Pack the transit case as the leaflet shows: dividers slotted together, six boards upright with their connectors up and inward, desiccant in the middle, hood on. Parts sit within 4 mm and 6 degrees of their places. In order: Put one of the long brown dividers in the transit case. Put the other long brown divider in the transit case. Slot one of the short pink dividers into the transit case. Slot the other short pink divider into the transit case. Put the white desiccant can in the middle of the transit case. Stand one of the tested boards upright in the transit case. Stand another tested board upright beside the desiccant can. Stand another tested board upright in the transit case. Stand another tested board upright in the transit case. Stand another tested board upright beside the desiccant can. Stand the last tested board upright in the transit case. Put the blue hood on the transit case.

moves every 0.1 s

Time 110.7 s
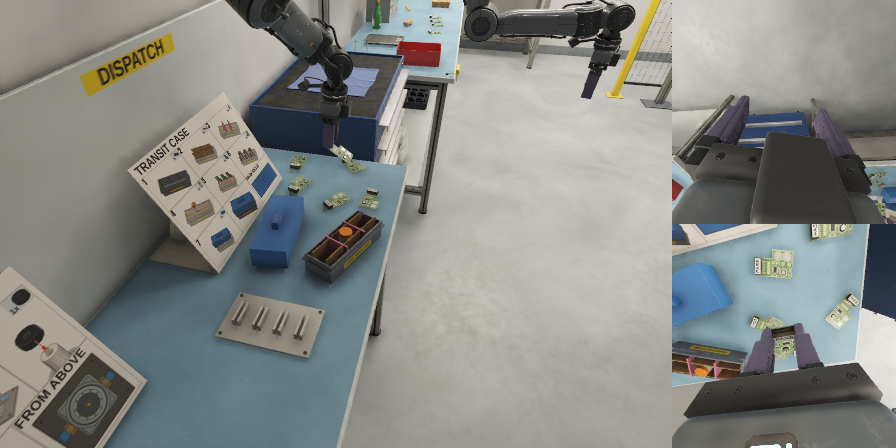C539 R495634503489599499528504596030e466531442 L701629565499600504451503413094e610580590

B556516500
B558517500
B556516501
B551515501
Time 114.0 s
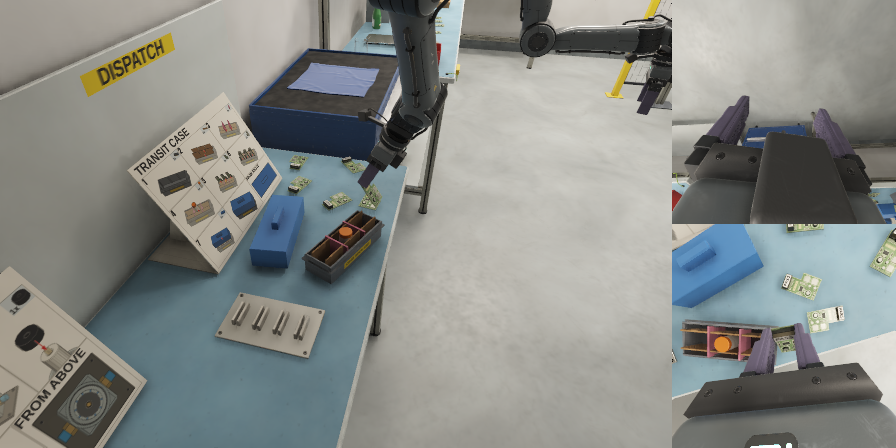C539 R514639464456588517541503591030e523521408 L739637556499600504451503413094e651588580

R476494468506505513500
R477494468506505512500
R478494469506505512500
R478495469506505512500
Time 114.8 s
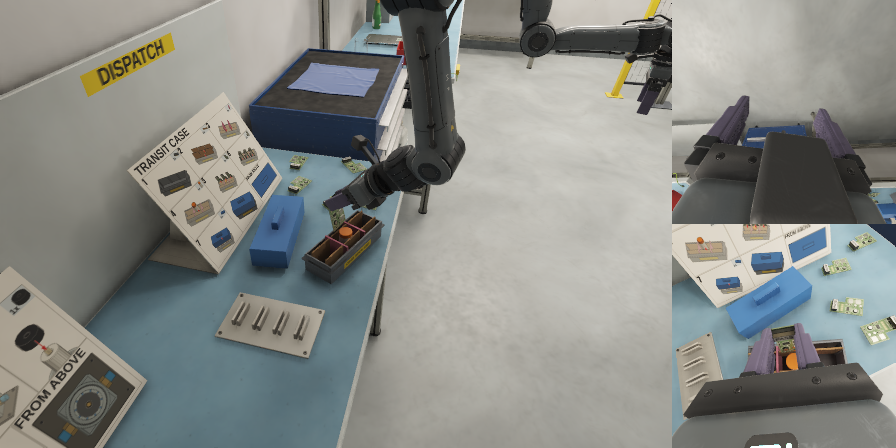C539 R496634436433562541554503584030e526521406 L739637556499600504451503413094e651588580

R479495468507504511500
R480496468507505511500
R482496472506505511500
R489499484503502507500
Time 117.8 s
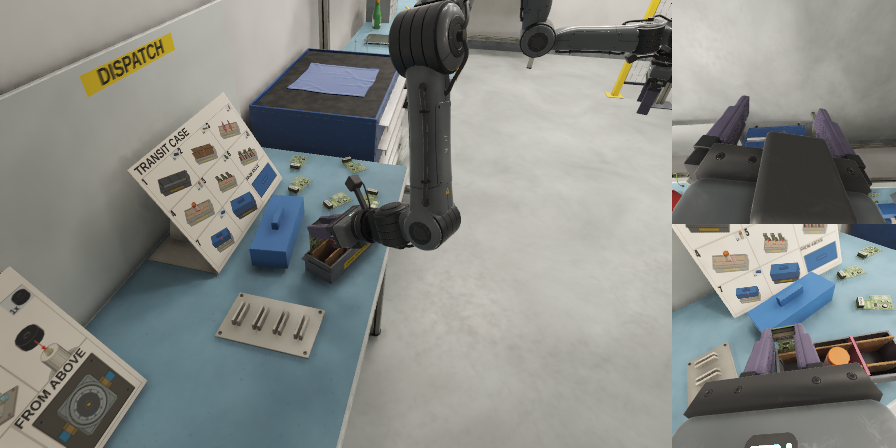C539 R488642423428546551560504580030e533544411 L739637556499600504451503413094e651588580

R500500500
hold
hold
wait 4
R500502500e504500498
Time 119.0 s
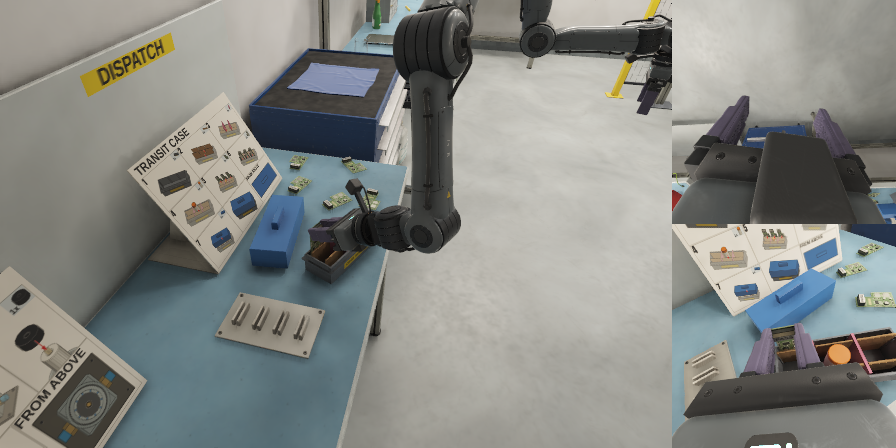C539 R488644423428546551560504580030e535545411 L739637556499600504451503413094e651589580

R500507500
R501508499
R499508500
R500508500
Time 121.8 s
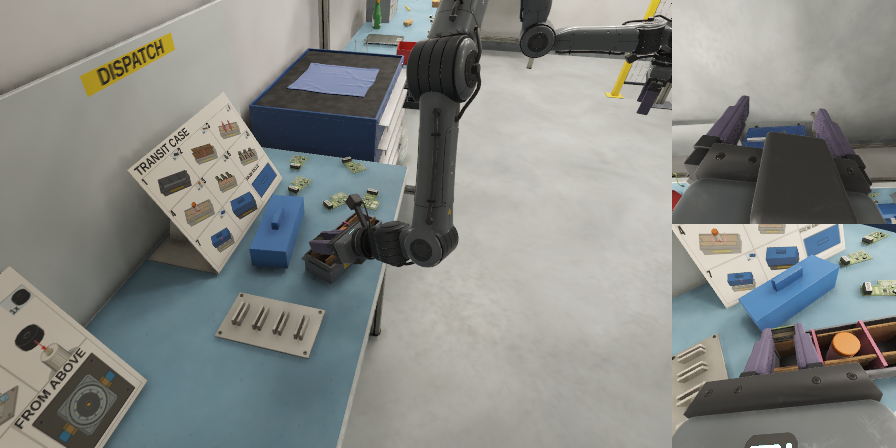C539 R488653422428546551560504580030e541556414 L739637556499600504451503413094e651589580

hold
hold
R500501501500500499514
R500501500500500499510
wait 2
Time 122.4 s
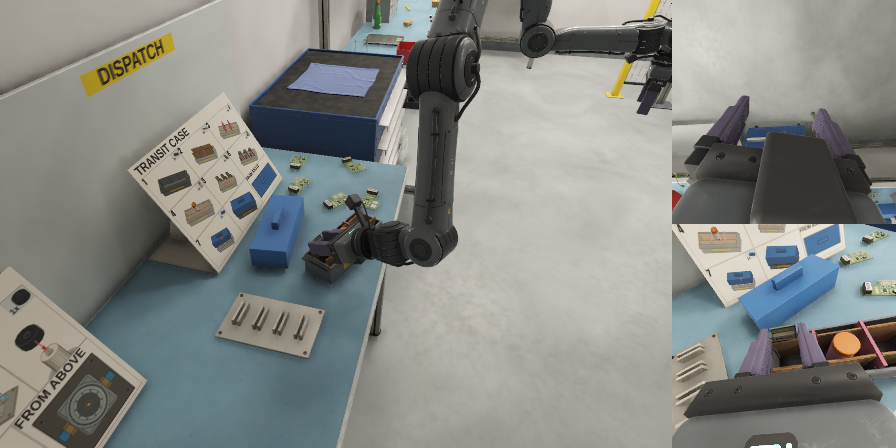C539 R488653422428547551560503580040e541556414 L739637556499600504451503413094e651589580

hold
hold
hold
hold
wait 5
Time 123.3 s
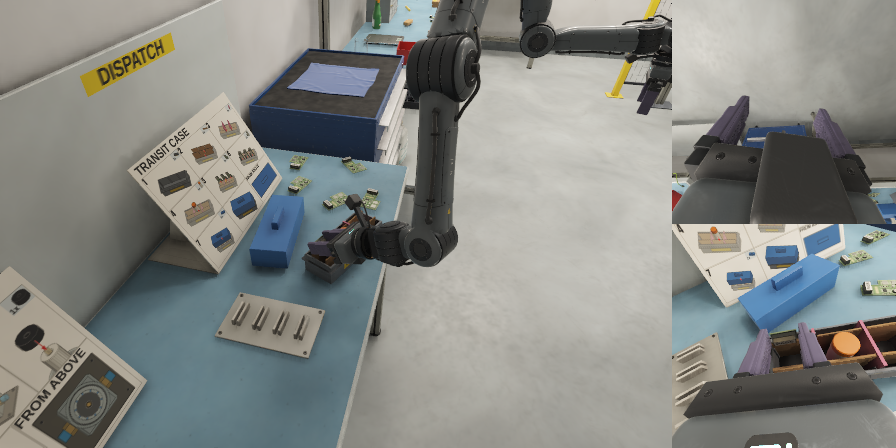C539 R488653422428547551560504580040e541556414 L739637556499600504451503413094e651589580

R503500498e506499498
R506500496
hold
R502500499
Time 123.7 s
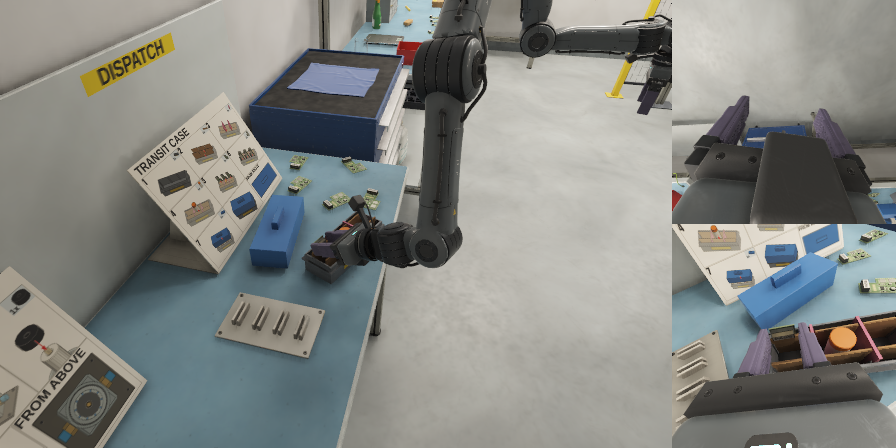C539 R490653422428547552560503580040e543556414 L739637556499600504451503413094e651588580

hold
R500500499500500500495
hold
R500500500500500500495
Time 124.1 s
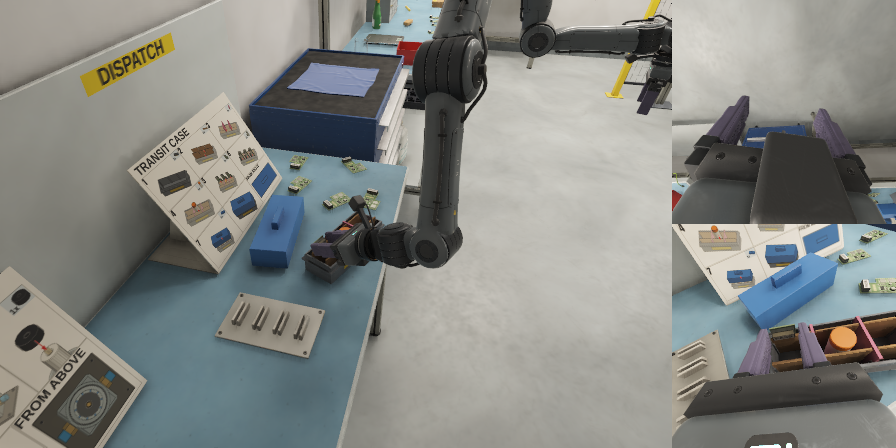C539 R490653421428547552560503580040e543556414 L739637556499600504451503413094e651588580

hold
R500500500
R500500500500500500495
hold
R500500500500500500495
hold
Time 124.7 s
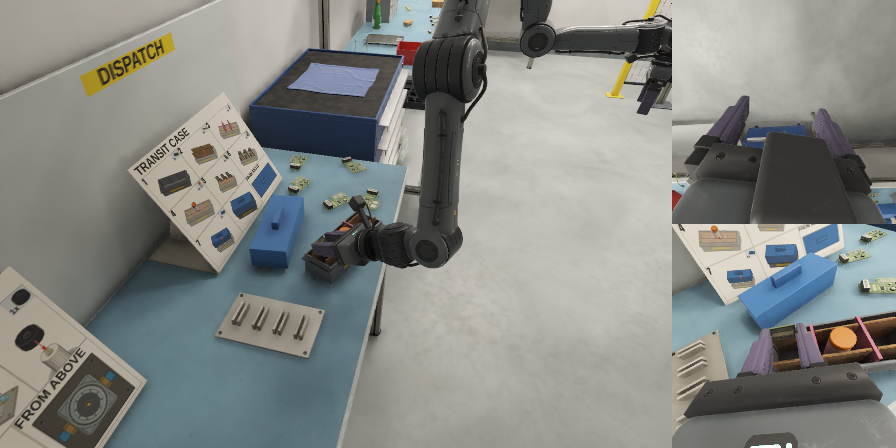C539 R490653421428547552560504580035e543556414 L739637556499600504451503413094e651588580

hold
R500500500500500500495
hold
R500500500500500500495
R500500500500500500504
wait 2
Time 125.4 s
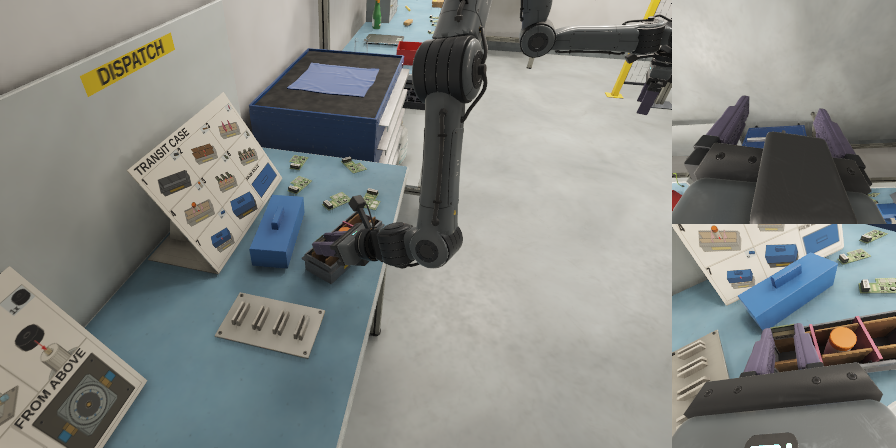C539 R490653421428547552560503580030e543556414 L739637556499600504451503413094e651588580

R498499501498499499500
R498498502496499498500
R499498501
hold
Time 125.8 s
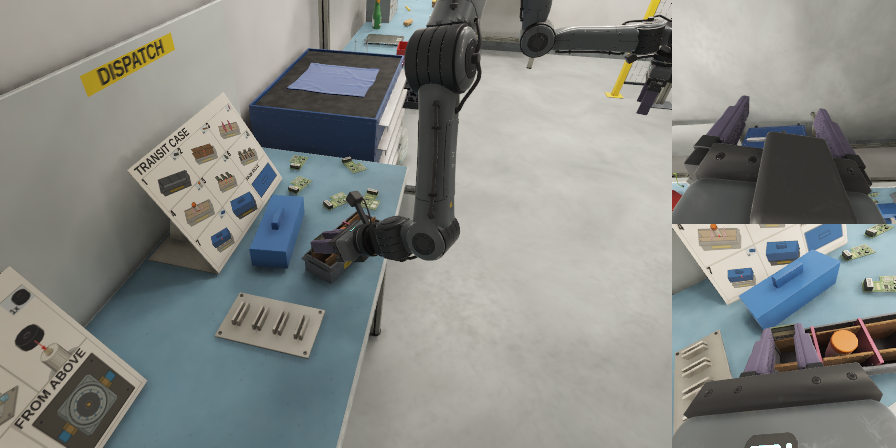C539 R489652422428550549559505581030e540551412 L739637556499600504451503413094e651588580

hold
hold
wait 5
R500501500
R501503500
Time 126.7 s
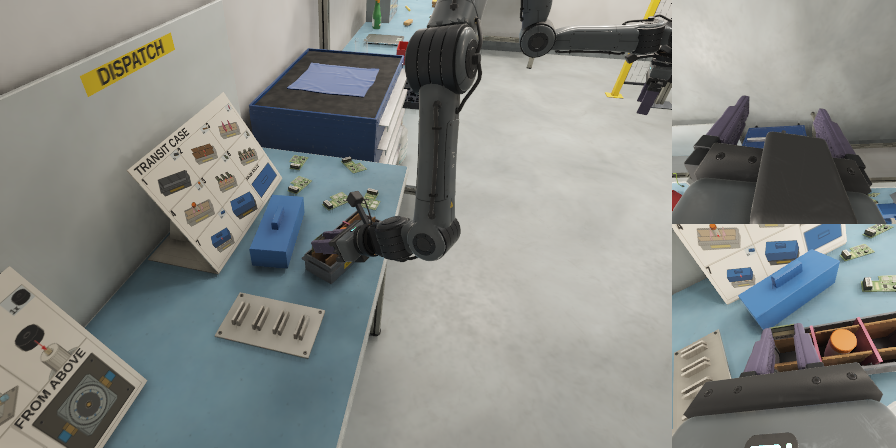C539 R489652422428550549559505581030e540551412 L739637556499600504451503413094e651588580

hold
hold
hold
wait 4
R500501500499500498500
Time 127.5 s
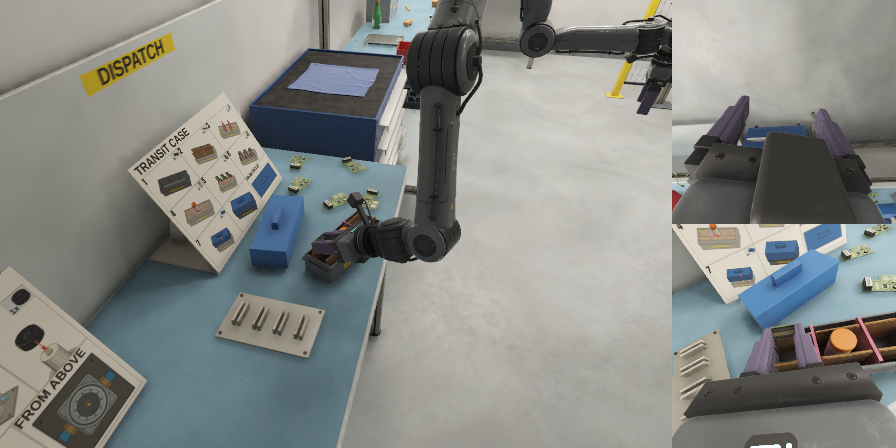C539 R490653422428549549559505581030e541552412 L739637556499600504451503413094e651588580

R501501500
hold
hold
hold
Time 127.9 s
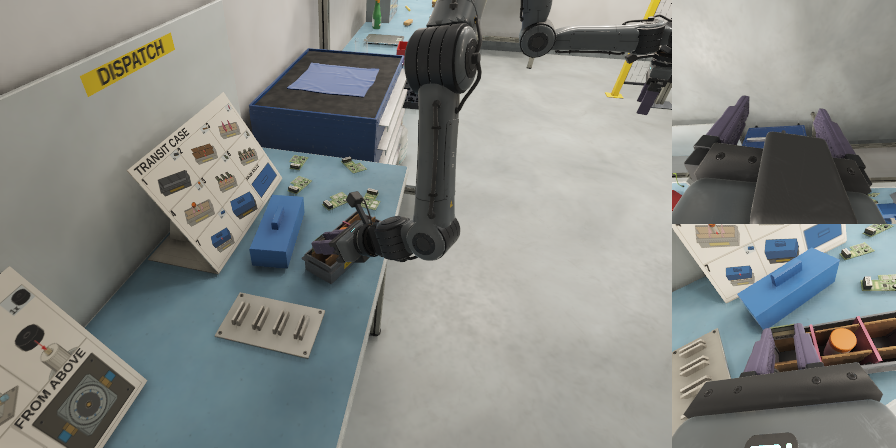C539 R490653422429550549559505581030e540551412 L739637556499600504451503413094e651588580

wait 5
R500501500
R500501500500500499514
R500501500500500499510
hold
hold
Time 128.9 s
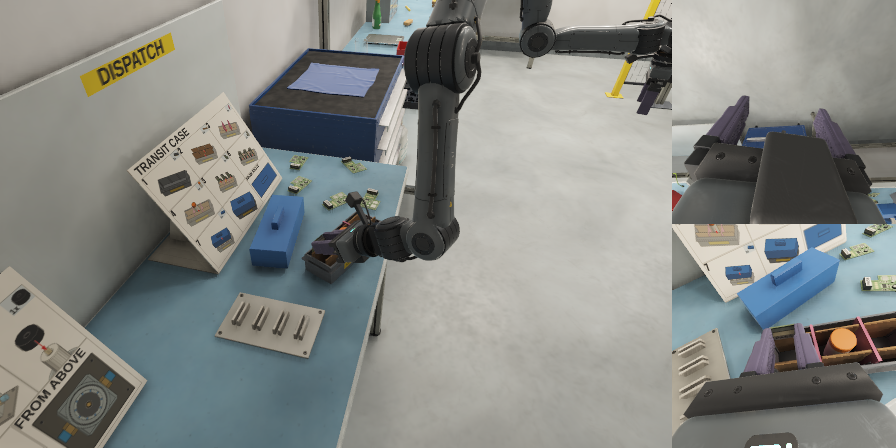C539 R489653422429551549559504581030e540551412 L739637556499600504451503413094e651588580

hold
hold
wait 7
R500500500500500500495
hold
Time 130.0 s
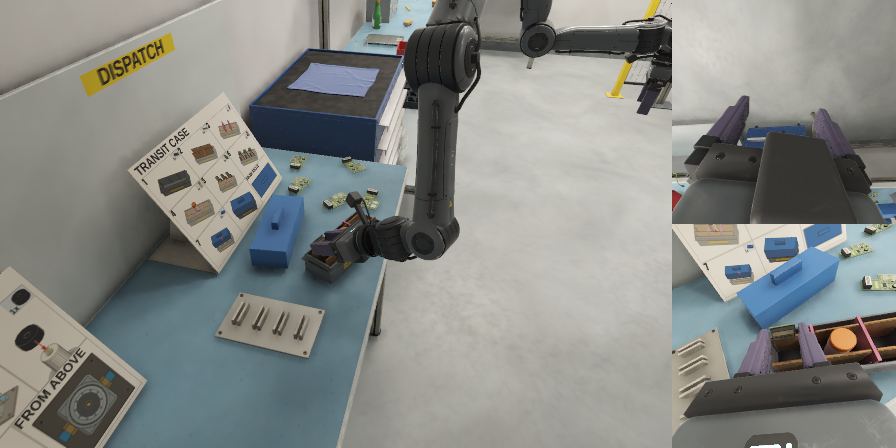C539 R490653422430551549559504581040e539551412 L739637556499600504451503413094e651588580

R500500500500500500495
R500500500500500500495
hold
R500500500500500500495
hold
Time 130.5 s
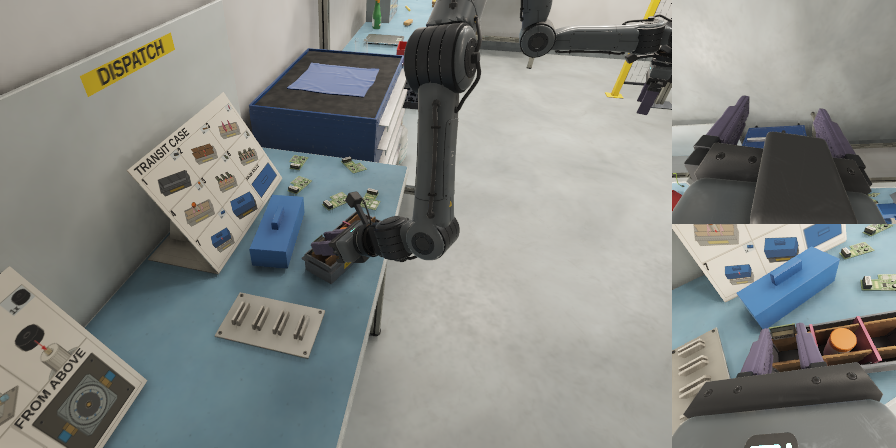C539 R490653422430551549559504581031e539551412 L739637556499600504451503413094e651588580

hold
R500500500500500500495
hold
R500500500500500500495
R499500500498500499504
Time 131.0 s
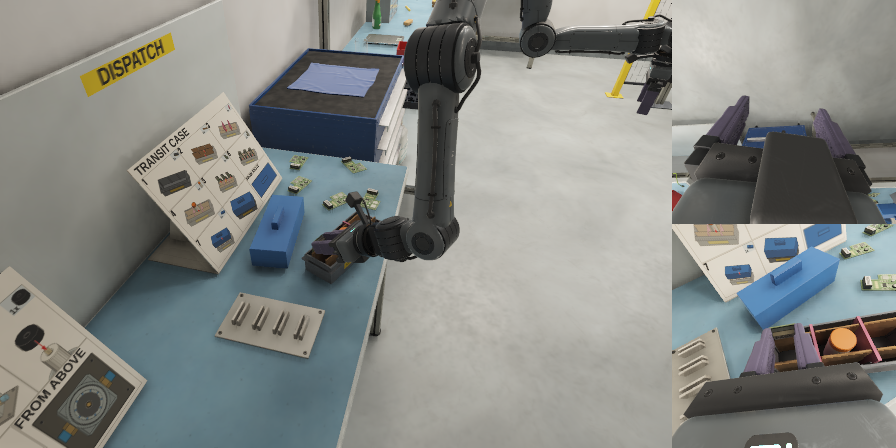C539 R490653422430551549559504581030e539551412 L739637556499600504451503413094e651588580

R499499501497500497500
R499499501497500497500
R500500500499501498500
hold
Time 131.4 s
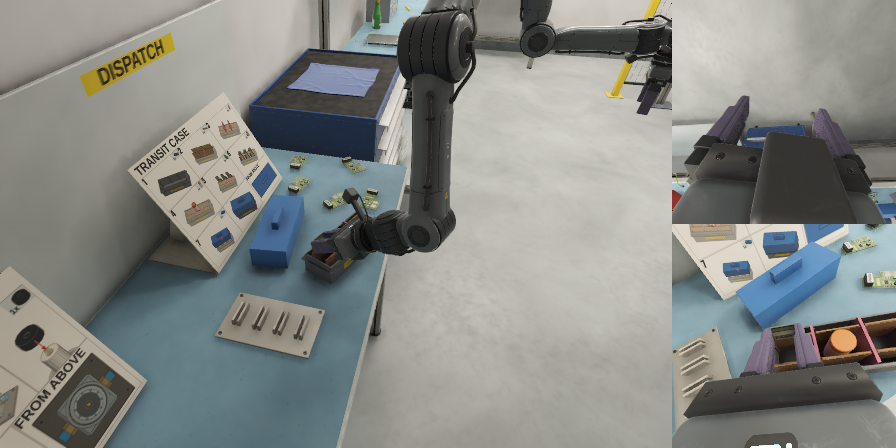C539 R489652422432555548560505580030e536546410 L739637556499600504451503413094e651588580

R500500500500500500500
hold
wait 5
R500500500500500500514
R500500500500500500510
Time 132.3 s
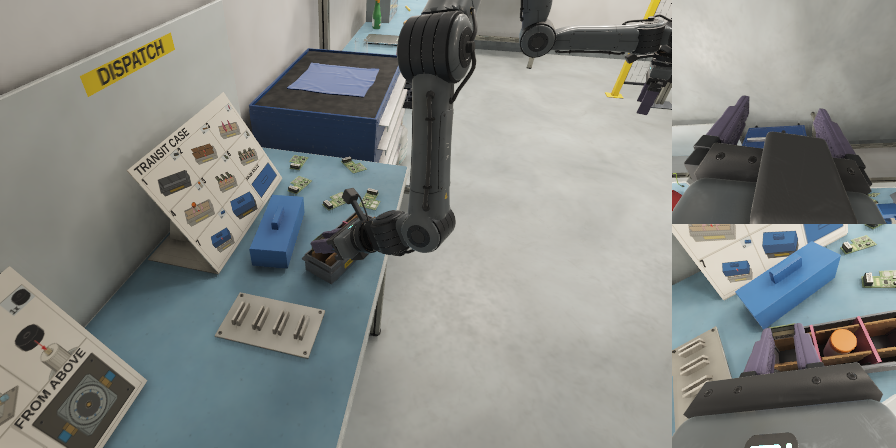C539 R489652422432555548560505580030e536546410 L739637556499600504451503413094e651588580

hold
hold
hold
hold
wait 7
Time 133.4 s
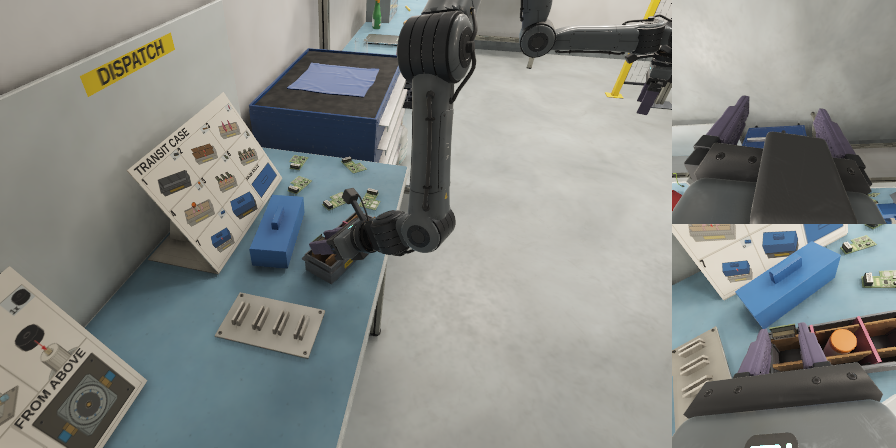C539 R489652422432555548560505580040e536546410 L739637556499600504451503413094e651588580

R501492500501500499500
R503484500
R502480498
R502482500500501499504
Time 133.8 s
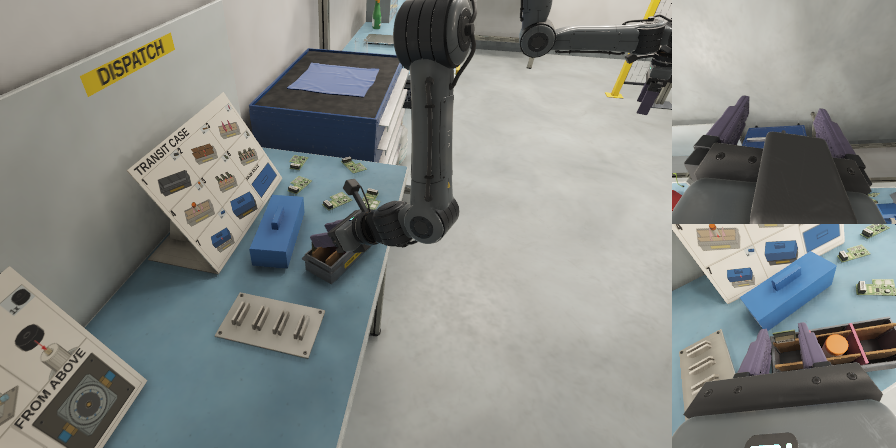C539 R490646422432556548560503580040e534540408 L739637556499600504451503413094e651588580

R505488510498504496500
R509494521495507494500
R511496526493509493500
R512497526493510492500
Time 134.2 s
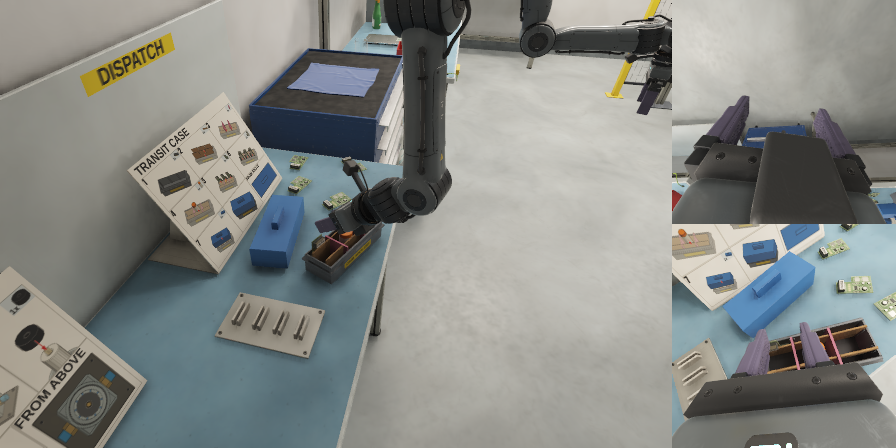C539 R493643431443565550568504573044e529528406 L739637556499600504451503413094e651588580

R512495525493510492500
R511495525492509492500
R511498523491510492500
R512502521490511492500
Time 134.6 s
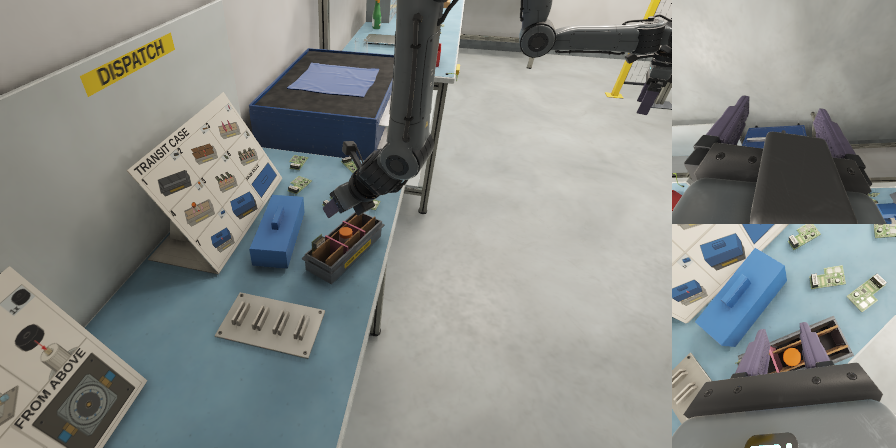C539 R498642442458577548579504562044e528516404 L739637556499600504451503413094e651588580

R511504519490511492500
R511505518490511493500
R510505518489512493500
R510504518488512493500
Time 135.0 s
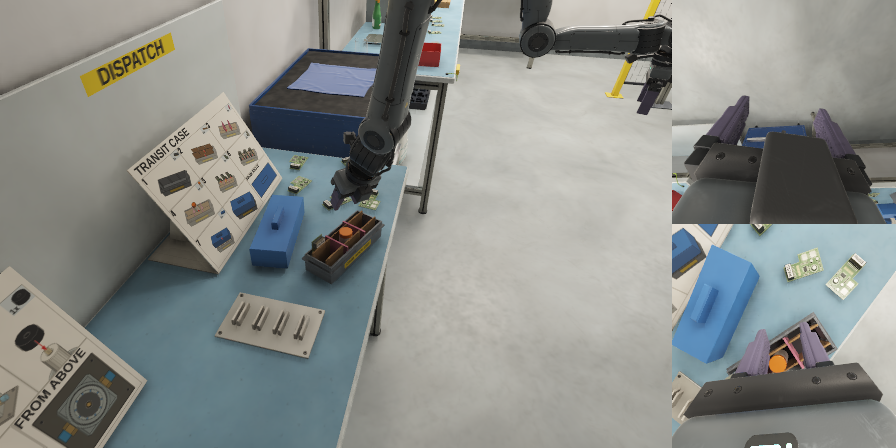C539 R502644451475588540588504546044e527512404 L739637556499600504451503413094e651588580

R509504518488511494500
R510505518488511495500
R510504519488511495500
R510502520488511496500
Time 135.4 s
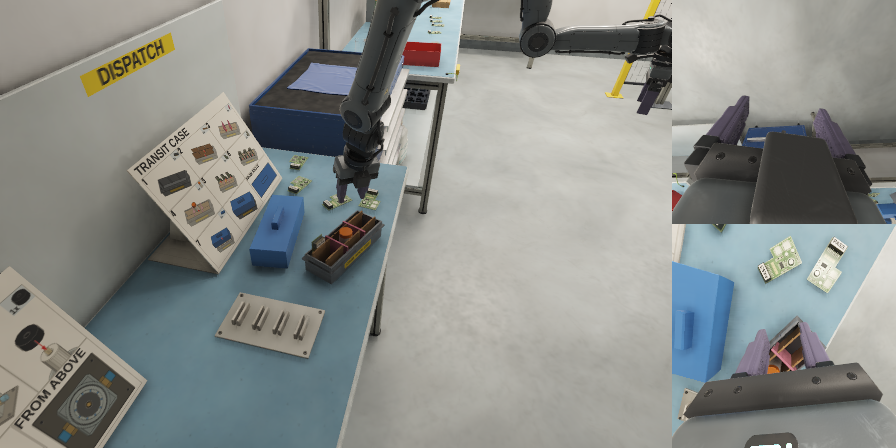C539 R506646460488596526595504530044e525515406 L739637556499600504451503413094e651588580

R510502519488511496500
R511504518488511497500
R510504518487511497500
R510503517487511498500
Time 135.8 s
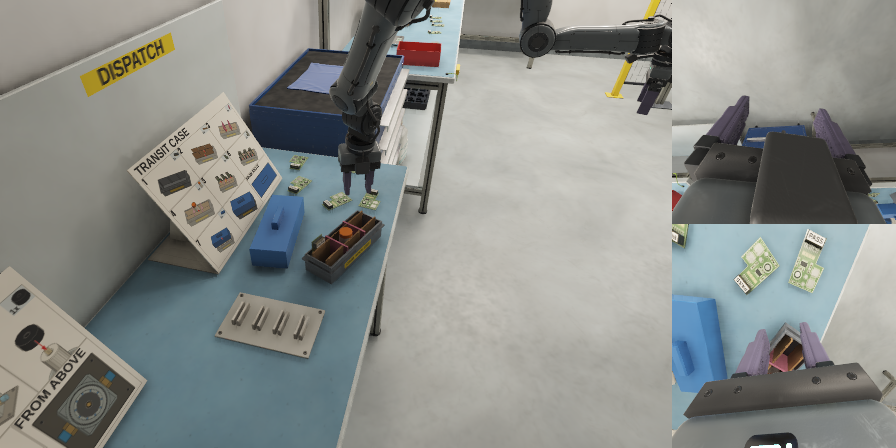C539 R511648469495599509599504512044e520523410 L739637556499600504451503413094e651588580

R509503518487511499500
R509503517487511499500e488531522
R509504517487510499500
R510505517487510500500
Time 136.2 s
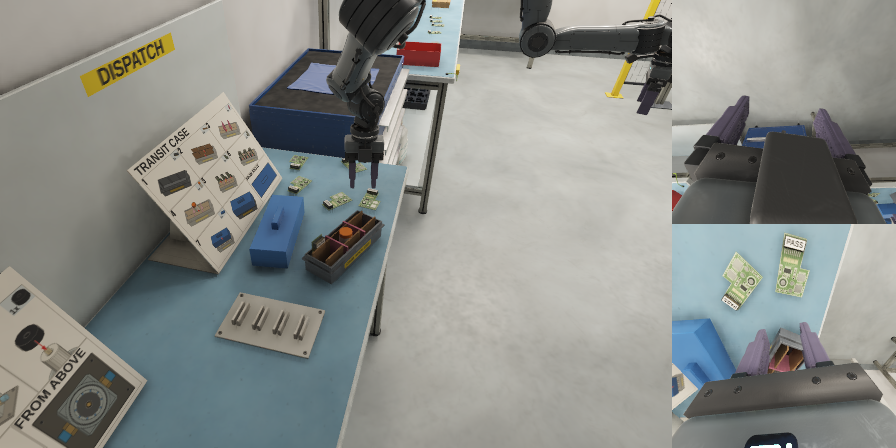C539 R515649477496599491600503495044e515536420 L739637556499600504451503413094e651588580

R509508521487511501500
R509513524487511501500
R511515525488510501500
R511515525488510502500e489532561
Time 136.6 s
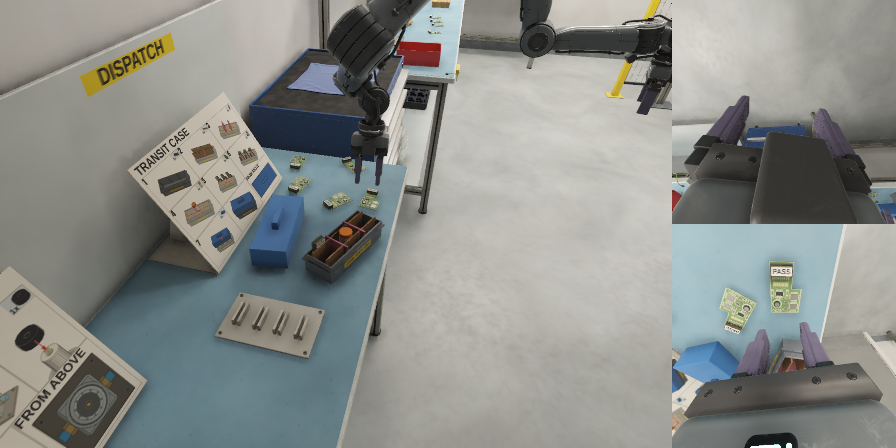C539 R520655488491596474598503478044e510552439 L739637556499600504451503413094e651588580

R512515525488510503500e488525570
R511514527488510504500e488516579
R511514525488510504500e490507587
R508512522488510504500e497501584
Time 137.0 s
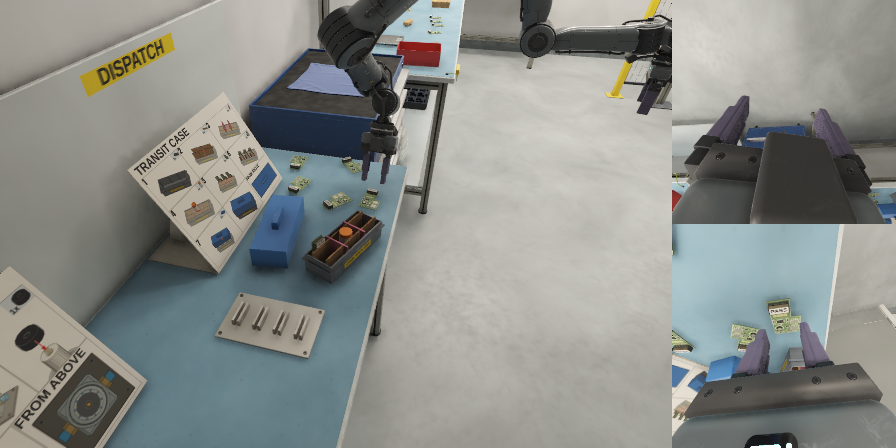C539 R525662500481589459592503462044e504559473 L739637556499600504451503413094e651589580

R502506513493506503500e502499552
hold
R500501497499500500500
hold
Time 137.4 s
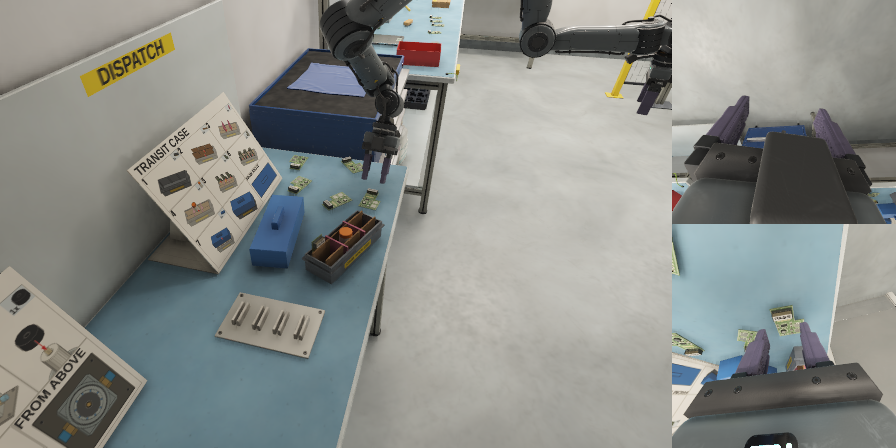C539 R525663502477587456591503459044e505559486 L739637556499600504451503413094e651588580

hold
hold
hold
hold
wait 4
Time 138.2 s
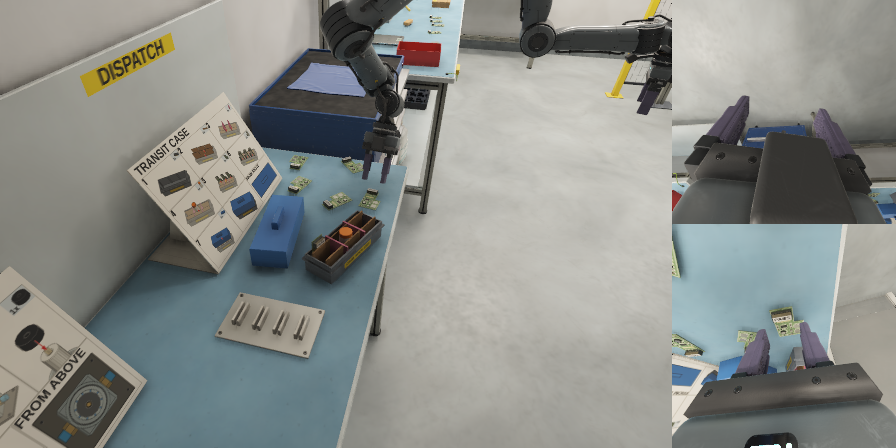C539 R525663502478587456591503459044e505559486 L739637556499600504451503413094e651588580

R500513500e501500509
R500525499
R499522500
R500513500
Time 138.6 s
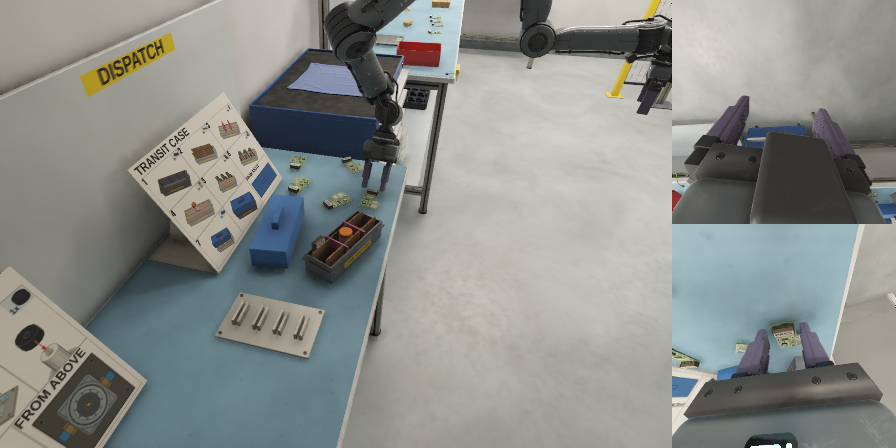C539 R525671502478587456591503459044e507561489 L739637556499600504451503413094e651589580

hold
hold
R500500500
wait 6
R500500500500500500495
hold
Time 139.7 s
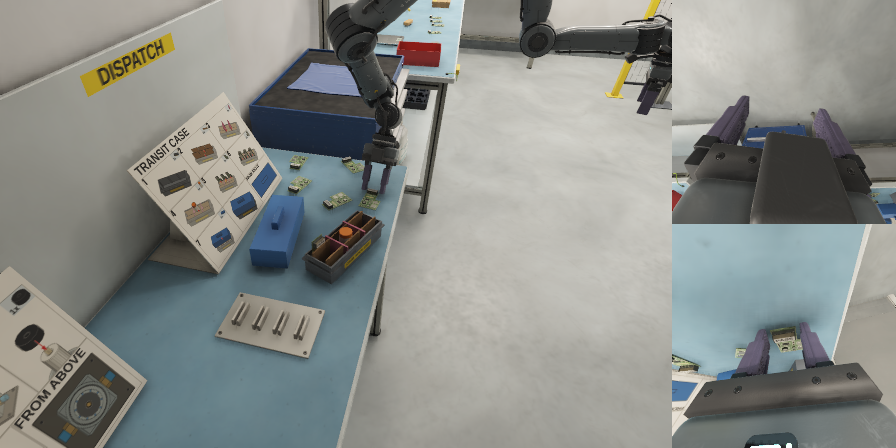C539 R525672502478587456591503459044e507561490 L739637556499600504451503413094e651589580

R500500500500500500495
R500500500500500500504
R500500500500500500504
R500500500500500500504
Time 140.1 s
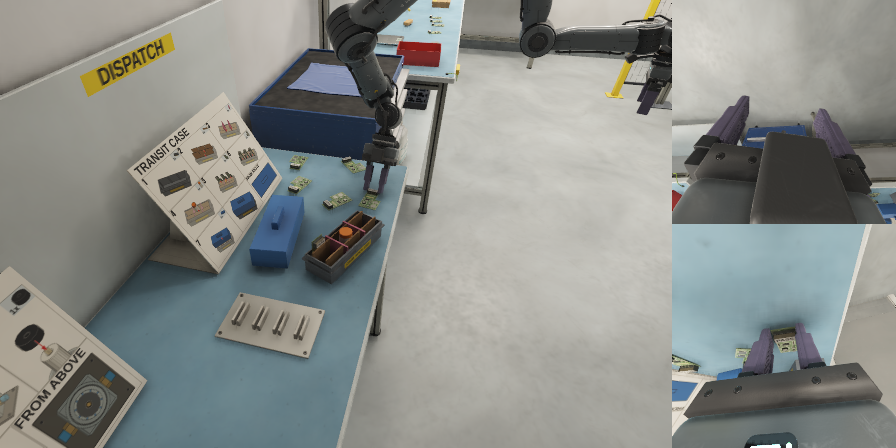C539 R525672502478587456591503459033e507561490 L739637556499600504451503413094e651589580

R500500500500500500504
R500500500500500500504
hold
hold
R500493500
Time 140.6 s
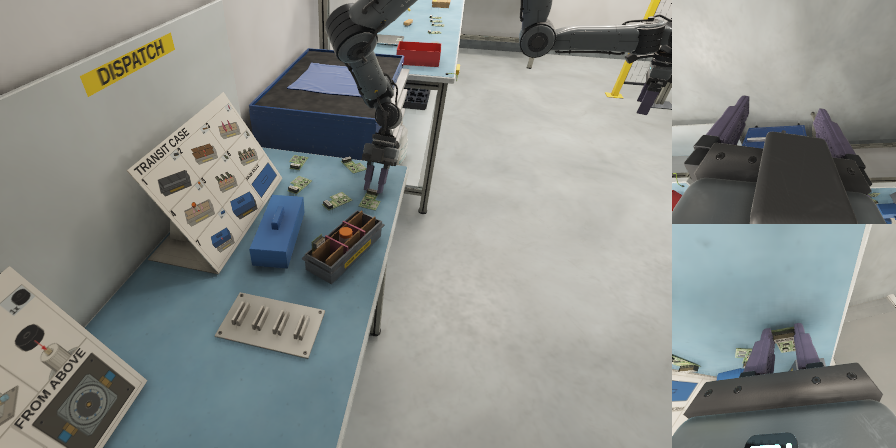C539 R525672502478587456591503459030e507561490 L739637556499600504451503413094e651589580

R500486500
R499483501
R499483500501499499500e490487500
R498484495505495498500
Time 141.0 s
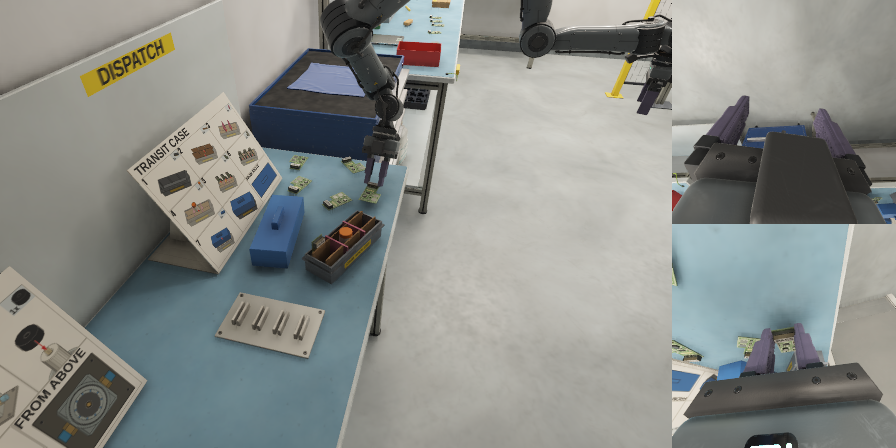C539 R525665502478588457591503459030e504557489 L739637556499600504451503413094e651588580

R497485488509491496500
R497485485511490496500
R497485487512490496500
R497485489513489496500e494479441
